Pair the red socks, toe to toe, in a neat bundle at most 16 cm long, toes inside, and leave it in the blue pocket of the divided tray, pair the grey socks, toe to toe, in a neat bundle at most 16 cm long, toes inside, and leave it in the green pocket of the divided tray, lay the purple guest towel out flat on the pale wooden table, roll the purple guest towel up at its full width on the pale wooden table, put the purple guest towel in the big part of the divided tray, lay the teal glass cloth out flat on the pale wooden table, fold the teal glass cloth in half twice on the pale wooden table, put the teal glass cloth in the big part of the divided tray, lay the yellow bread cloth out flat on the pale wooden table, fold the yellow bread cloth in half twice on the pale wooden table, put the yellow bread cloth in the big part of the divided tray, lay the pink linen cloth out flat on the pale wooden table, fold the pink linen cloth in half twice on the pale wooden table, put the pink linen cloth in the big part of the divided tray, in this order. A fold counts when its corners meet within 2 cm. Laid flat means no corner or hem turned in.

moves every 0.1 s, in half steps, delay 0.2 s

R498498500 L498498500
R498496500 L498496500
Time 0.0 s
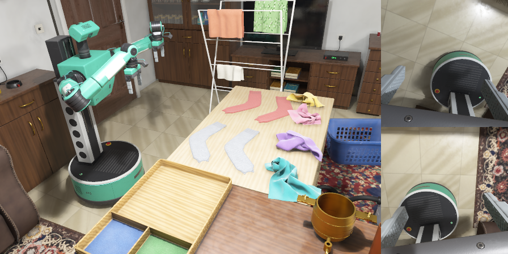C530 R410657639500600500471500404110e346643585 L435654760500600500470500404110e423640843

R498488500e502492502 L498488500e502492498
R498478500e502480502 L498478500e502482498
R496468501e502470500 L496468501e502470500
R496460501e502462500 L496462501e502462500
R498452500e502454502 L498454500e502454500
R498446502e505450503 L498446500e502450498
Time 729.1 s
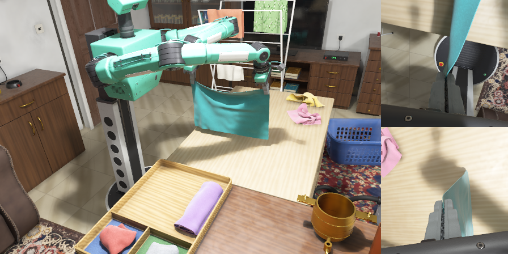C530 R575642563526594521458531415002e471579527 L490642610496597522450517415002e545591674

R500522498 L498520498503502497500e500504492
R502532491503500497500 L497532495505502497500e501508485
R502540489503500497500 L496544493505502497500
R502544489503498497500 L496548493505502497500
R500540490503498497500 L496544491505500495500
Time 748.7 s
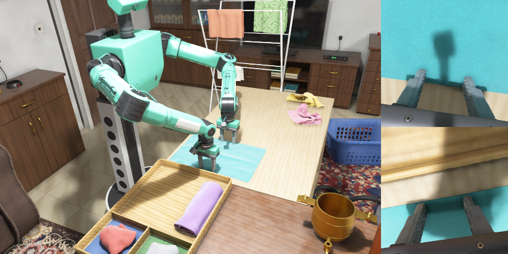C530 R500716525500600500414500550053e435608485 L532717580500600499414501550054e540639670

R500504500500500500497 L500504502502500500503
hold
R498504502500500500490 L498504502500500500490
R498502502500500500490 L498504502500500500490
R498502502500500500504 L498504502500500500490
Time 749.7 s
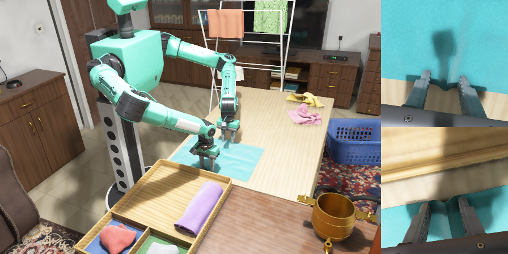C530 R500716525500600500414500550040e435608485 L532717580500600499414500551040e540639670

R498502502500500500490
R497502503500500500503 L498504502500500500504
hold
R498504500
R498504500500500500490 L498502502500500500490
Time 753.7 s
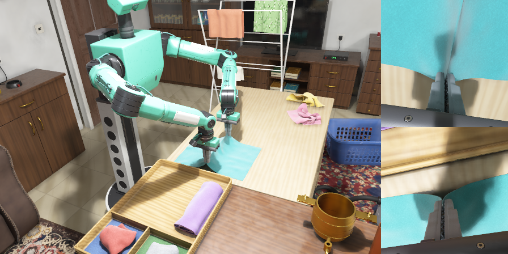C530 R500703525500600500413500550002e432600483 L532703580500600500413500550003e542632671

R510440498 L502444500
R513440501500498500500 L509440502
R517438503 L515442503e508466500
R522442506e510472510 L519444504
R526446507 L521446504
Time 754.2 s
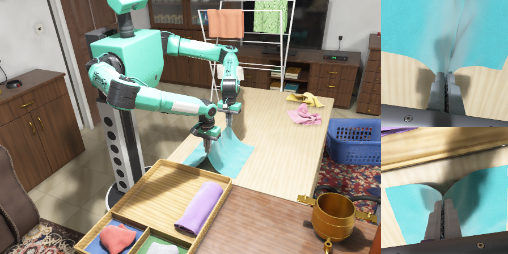C530 R502689525500600500413500549002e429593483 L534689580500600500413500550003e544625672

R528450504 L523450503
R525456503 L523458503500498500500
R528462504498500498500 L528464504500498498500
R530468506497498497500 L530468508499498496500
R535470511497498495500 L535468511499500496500
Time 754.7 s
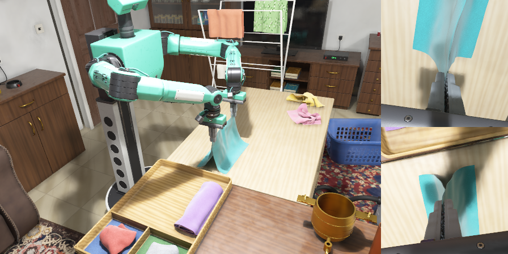C530 R509676526500600500413500549002e432588486 L540677580499600500413500549003e545619673

R539470512 L537470512497500497500
R544472515497500497500 L542474514497500495500
R547476517497500495500 L546478515
R544482513 L546480513497498497500
R541486510499500494500 L543482511497498495500
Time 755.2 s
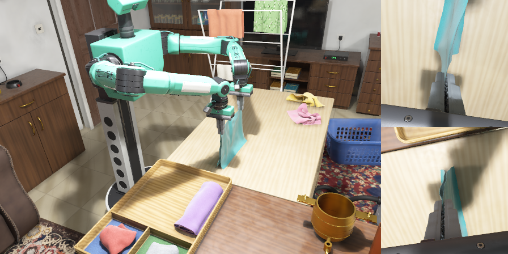C530 R520669528503600498413504548002e439585490 L551670583503600498413504549003e546615677

R538490506496500493500 L539488508496500493500
R535492503496500491500 L536492505496500491500
R535494499494500489500e520496516 L533494501494500489500
R530496498493500487500 L528496498493500487500
R520498500493500487500 L518498498493500487500
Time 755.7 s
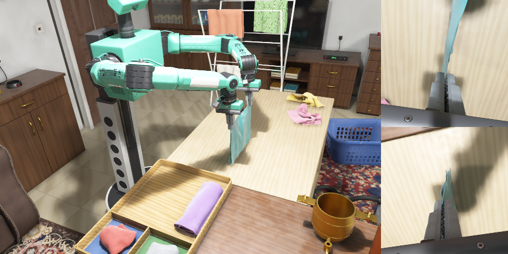C530 R530666530509599495413510548002e445585495 L562667585509600495413510548003e546614680

R506502501493500487500 L508502500493500487500
R496510501493500485500 L498508502493500485500
R488518503493500485500 L493518506493500485500e499506516
R485524505493500487500 L488524509493500487500
R483528508493500487500 L484528510493500487500
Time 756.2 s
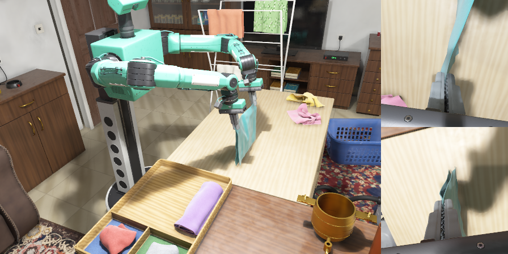C530 R534668529521597489415524547002e444584494 L565668584520597489415523547003e546615684

R482528510493500487500 L482530510494500489500
R480528510493498487500 L480528510494500489500
R480528510494500489500 L480526510494500489500
R478526511494500491500 L480526510494500491500
R478526511496500493500e504508499 L478524513494500491500
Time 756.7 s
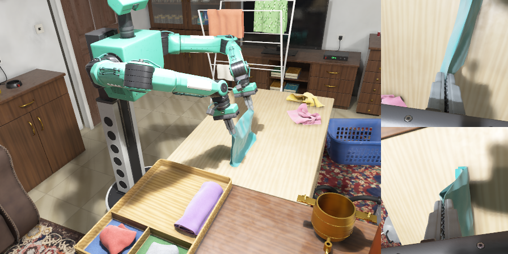C530 R530675532531593483418536545002e443586493 L561676587530594483418534545003e545619689

R478526511496500493500 L476524513496500491500
R476526513496500491500 L474524514496500491500
R472528514494500491500 L474526512496500493500
R472528514494500491500 L472528512496500491500
R473528516496500491500 L472528512494500491500
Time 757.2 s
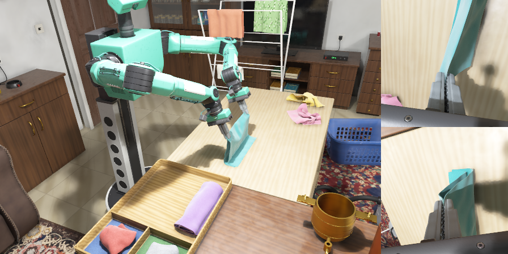C530 R524683535538590479421543544002e443588492 L556682590537590479421543544003e544623693

R473528516496500491500 L470528515494500491500
R473526516496500491500 L471528516496500493500
R471526518494500491500 L471528516496500491500
R471526516494500491500e509524504 L473528516496500491500
R471528516494500493500 L470526515496500491500
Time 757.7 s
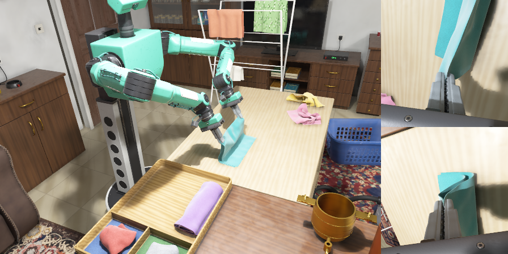C530 R517690538545586476425551542002e443595491 L549690593544587476424550542003e542628697

R470526515496500493500 L468526513494500491500
R468524515496500491500 L468524513494500491500e495518505
R468524515496500491500 L468524515496500493500
R471522516494500491500 L471524516496500491500
R469522519494500491500 L469524519496500491500
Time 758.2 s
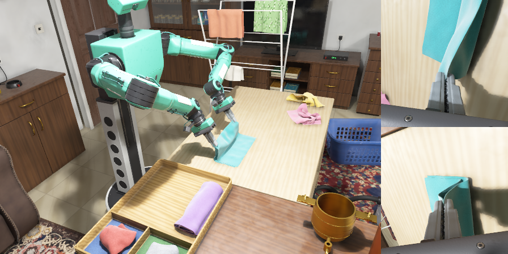C530 R510697543551581472429558539002e444602491 L541697597550582472429558539003e541634699

R471522518496500491500 L469522519496500491500
R473522516496500493500e510528508 L468520515496500493500
R472522514496500493500 L470522515496500493500
R472520514496500493500 L471524516497500495500
R472522514497500495500 L475524516497500495500
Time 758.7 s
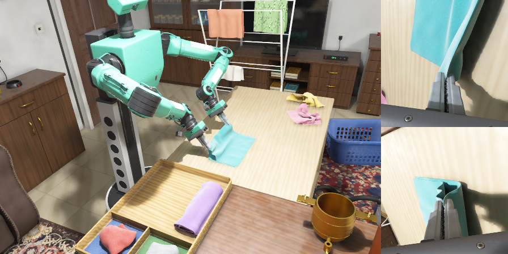C530 R503703547557576469433565537002e446610492 L533704601556577469433564537003e538641701

R472522512497500495500 L472524514497500495500
R472522512497500495500e508526510 L472522514497500495500
R470520515497500495500e530502524 L472518514497500495500
R471518516497500497500e559470549 L474516514497500495500
R473516516497500497500e575454566 L476514513497500495500
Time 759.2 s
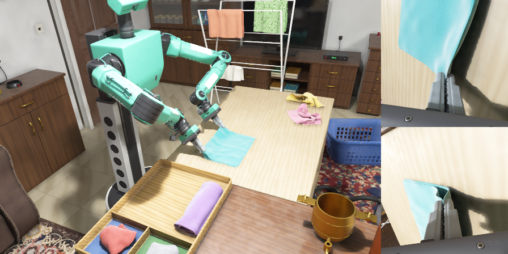C530 R496709550560573467436569535002e449616495 L527710605560573467436568535003e535646702

R477510515497502497500e570458567 L477510515
R476510513e553474556 L475508516
R476506513498502498500e532494536 L474504514499500496500
R476506511e516508519 L474506512
R482500510 L479502507
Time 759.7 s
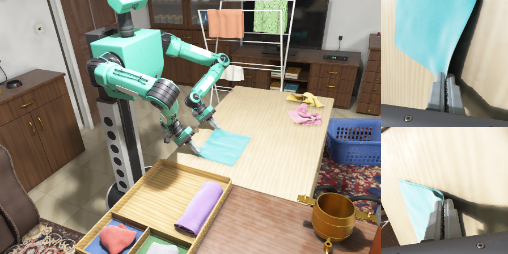C530 R490713554562570465439571534002e463609509 L521713609562571466438570534003e533650703

R485498507 L487500505
L492498502498500498500
L496498501
hold
hold
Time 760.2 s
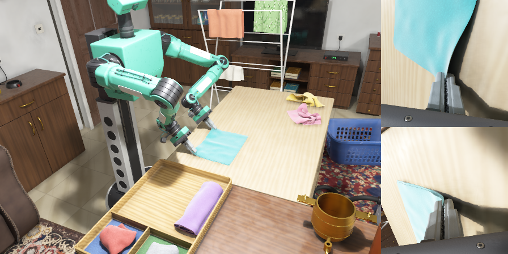C530 R487714556562570465439572534002e464610510 L517714610563570465439572534003e532652703

hold
R496498501500500500514 L498498500500500500514
R496496501500500500517 L498496500502500502517
R496492499502498500500 L496490501
R496490499503498503505 L493490504503500503505
R486488503506498509500e480488476 L487486507504500507500
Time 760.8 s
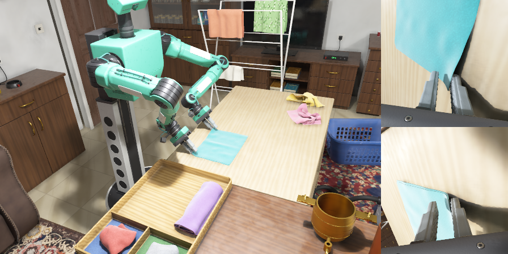C530 R486713556562570465439571534019e464610510 L517713610562570466439571534019e533652703

R479486509509498514505e465498460 L480484512507500515505e509480502
R475484509510500518500e457500452 L476482513510500518500
R477478509510500520506e455496454 L479478509512500520506
R485470507513500524500 L489468504513500524500
R497456503516500527506e447462452 L500452498516500527506e509476502
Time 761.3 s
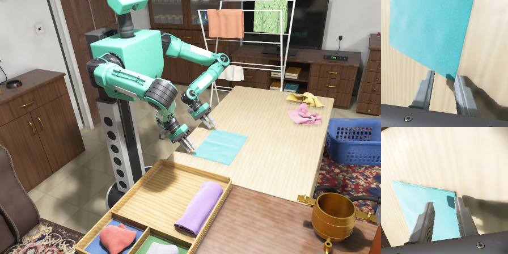C530 R482710557554579471431562538035e456608501 L513710613554579470431562538035e535648704

R506446501516500529500e438468448 L503444495517500531500e521446493
R509446496516498529504e444462459 L501444494517500531505
R513454493514494526500e465450479 L503452495512494526500
R515468493509486523504e480454492 L502470500509486523503
R521476491506478517500e479474490 L500482500506478519500
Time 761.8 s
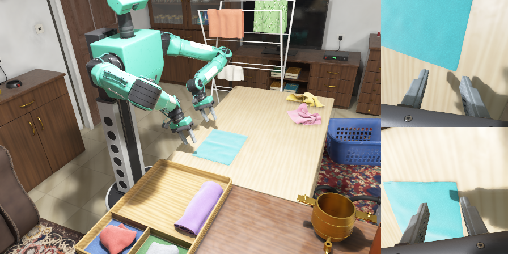C530 R483698557533593483418537544045e444597491 L513698612533593482419537545046e539636703

R528480488503472512503e479490486 L497484495503472516504
R531484481501468512500e484490491 L492488490501468512500
R534484478501466512504e492478500 L491486488500466510503
R540484477501466512500e499472504 L491486486501466512500
R542486479500468510503 L491488486501468512504
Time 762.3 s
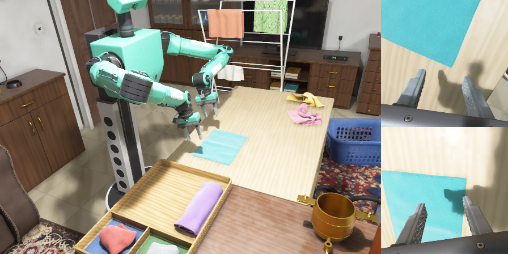C530 R490693554522597492406523525056e439591489 L513693611521597491406523526056e540636699

R545486480500468510500 L488490482501468512500
R547488480501468512504 L486490481501468512503
R547488480501468512500 L485490477501468512500
R543488481500468510503 L483494477501468512504
R541490483500466510500 L483494477501468512500
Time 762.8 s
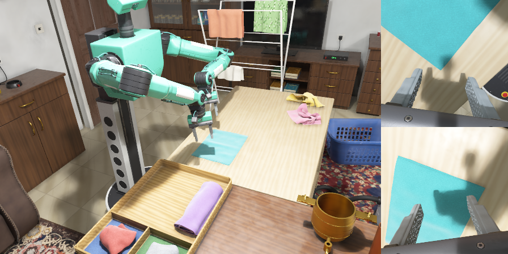C530 R502690548513599498401513497063e441588491 L510691606512599497401511497063e540639692

R539492483501466512504 L485494477500468510503
R536496486501468512500 L485494479500468510500
R534498489500468510500 L485496479500468510500
R534500495501466504500e527512519 L485498479499468506500
R536500498500466500503 L488500480498466500504
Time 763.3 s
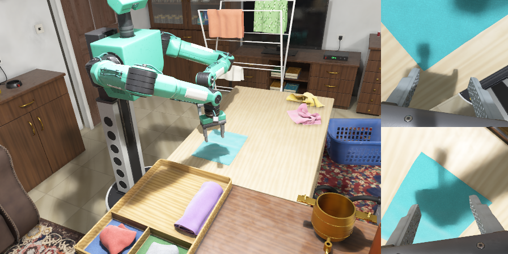C530 R513688543502600501405503468070e446590494 L506689600502600499405502468070e539643685

R538500506500466500500 L487498478497466497500
R540500514500466500500 L487498478497466497500
R544502523500466500500 L487500478498466498500
R547502529498466498504 L488500480498466498503
R549502539500466498500 L487500478495466497500e495510475
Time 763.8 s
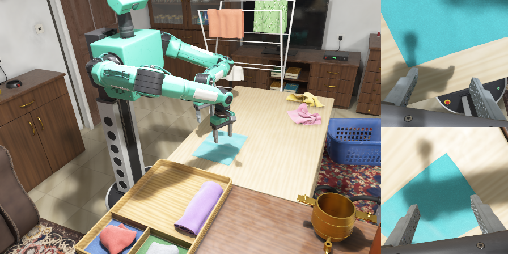C530 R523689544500600502420501441073e453594499 L503690594502600498419501441074e537647679

R550502544500466498500 L487500478495466497500
R550502544500466500500 L485502479497466497500
R548504543500466500500 L487504478497466497503
R538504535500472498500 L490504482498472498500
R526502527500480498506 L491502486498480498500
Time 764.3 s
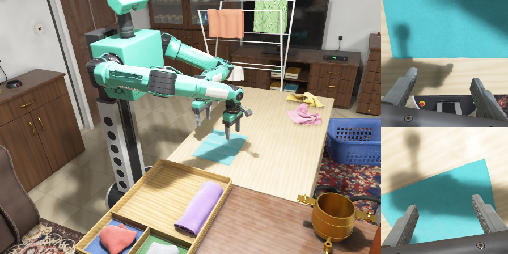C530 R537690554500600502441501419077e464599510 L500690588505600497441500419080e535651672

R514500516 L494498493
hold
R498498500500500500497 L498498500500500500500
hold
hold
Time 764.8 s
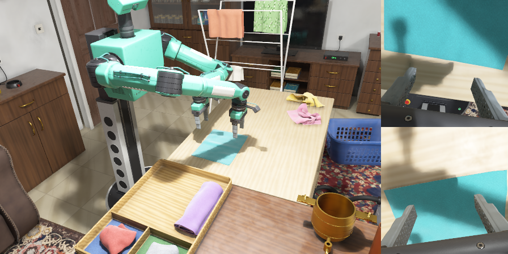C530 R542691559500600502452501413082e467601514 L499691586506600496451500413080e534652670

hold
R498516502 L502518498500500502503
R499536504500500498494 L505538495502500502494
R499560506498500498500e514534517 L509562492503500503500
R498568509498500498496e515538523 L508572490503500505496e493512504
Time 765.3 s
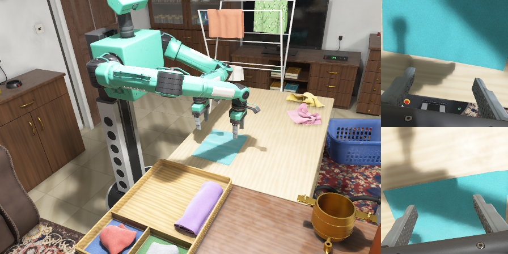C530 R542694560500600502452502412074e468603515 L500695585505600497451500413074e533654671

R497564507 L507568492504500507500e488522503
R495554503498500500500 L503556493
R494542501 L499542496501500504500
R495536503 L498532498
R498530502500500498500 L498526500
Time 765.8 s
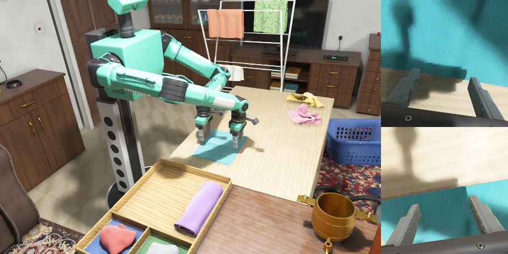C530 R542710561500600500452500412070e470612519 L501711583501600500451500413070e530659671

R498524502 L498524500
R498514500 L500516502
R496506501
L498500500
hold
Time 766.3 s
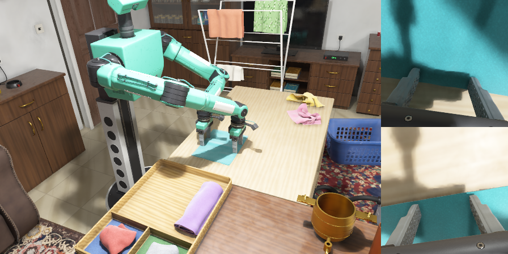C530 R542715561501600500452500412070e471615520 L502716583500600500451500413070e529661672

R498498500
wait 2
R498500498 L498500500
R499504496 L498502502
R499504496 L497504503
R498504498 L498504502
R498504498 L498506500
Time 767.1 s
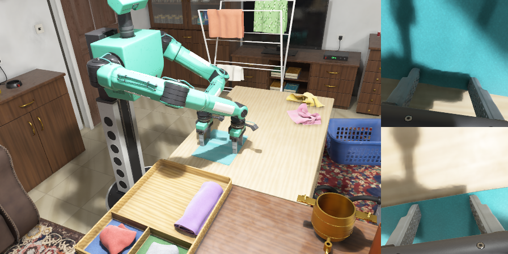C530 R542716561501600500452500412070e471616520 L501717583500600500451500413070e529662672

R498504498500500500490 L498504500500500500490
R498504500500500500490 L498504500500500500490
hold
L498504500500500500503
R498502500500500500493 L498504500500500500493
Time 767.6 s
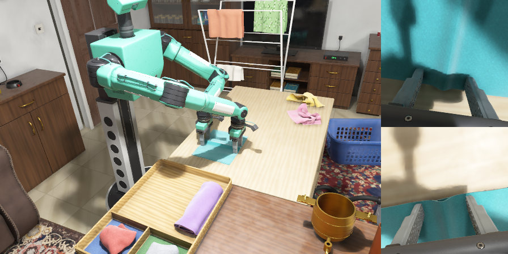C530 R541716561501600500452500412061e471616520 L501717583501600500451500413060e529662672

L498504502500500502490
L498502502
L498502502500500500503
R498504498500500500492 L498504500500500500493
L498504500500500500490
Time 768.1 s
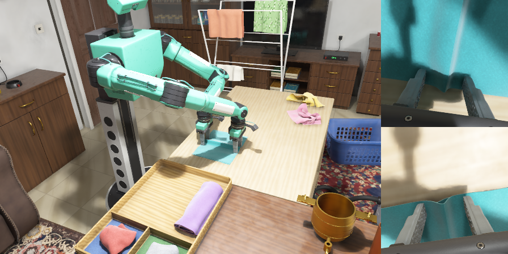C530 R542716561501600500452500412054e471616520 L501717583500600500451500413055e529662672

R498502500500500500503
L498502500500500500504
hold
R498504498 L498504500
R498504498500500500490 L498504500500500500490
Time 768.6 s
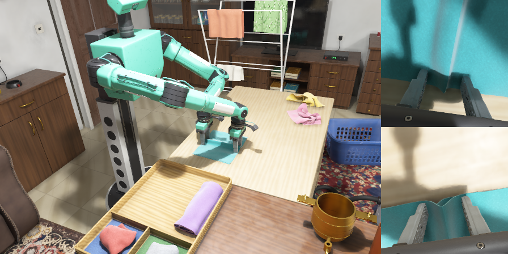C530 R542716561501600500452500413049e471616520 L501717583501600500451500413049e529662672

R498502500500500500490 L498504502500500500490
R498502500500500500503 L498504502500500502503
hold
R498504500498500500490 L498504500500500500490
R498504500498500500490 L498502500500500500490
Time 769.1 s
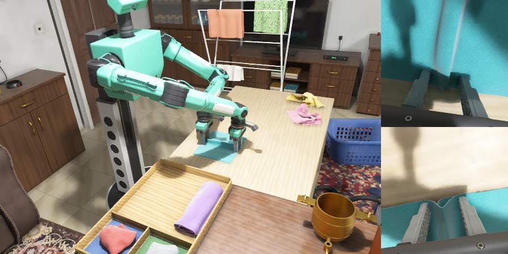C530 R542716561501600500451501413042e471616520 L501717583500600499451500413042e529662672

R498502500500500500503 L498504500500500500490
L498504500500500500503
R498504498500498500490 L498504500500500500494
R498504498500498500490 L498502502500500500490
R498502500
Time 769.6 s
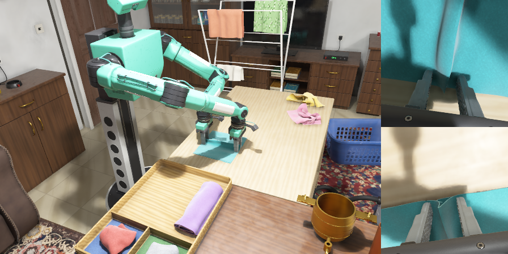C530 R542716561500600500452500412027e471616520 L501717583501600499451500413026e529662672

L498504500500500502503
R498504500500500498493 L498504500502500502494
L498504502502500500490
L498504502500500500496
R498502498 L498504502500500500503
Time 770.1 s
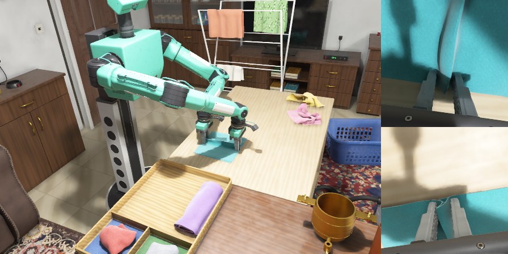C530 R542716561501600500452501412019e471616520 L502717583501600500451500413018e529662672

R498502498498500500492 L498504500500500500491
R498504498 L498504500500500500490
hold
R498502498500500500503 L497502503500500502503
R498504498500500500496 L496504501502500502497
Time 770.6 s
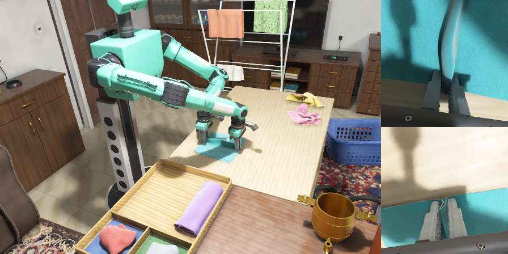C530 R542716561501600500452500412011e471616520 L502717583501600499451500413011e529662672

L498504500
L498504500500500500500
R498502498500500500503
R498502498500500500495 L498504502500500500495
R498504498
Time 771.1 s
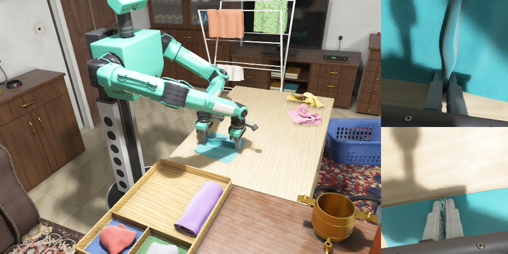C530 R542716561501600500452500412007e471616520 L502717583500600499451500413007e529662672

hold
hold
hold
R498502498
hold
hold
R498504498
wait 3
R498504498500500500514
R498504498500500500506
hold
R498504498498500500497
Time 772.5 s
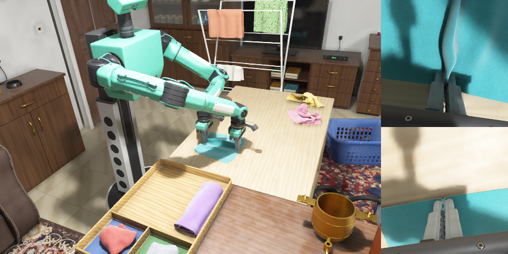C530 R542716561501600500452501412017e471616520 L502717583500600499451500413004e529662672

hold
R500504500500500500503
R500504500500500500511
hold
R498504498
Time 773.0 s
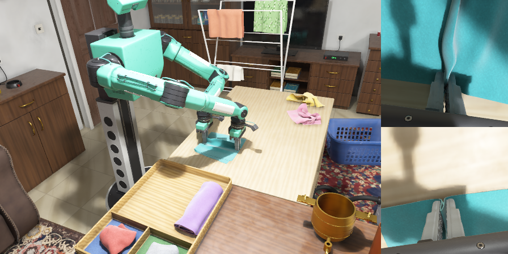C530 R542716561500600500452500412017e471616520 L502717583501600499451500413004e529662672

hold
R498504498500500498510
hold
hold
hold
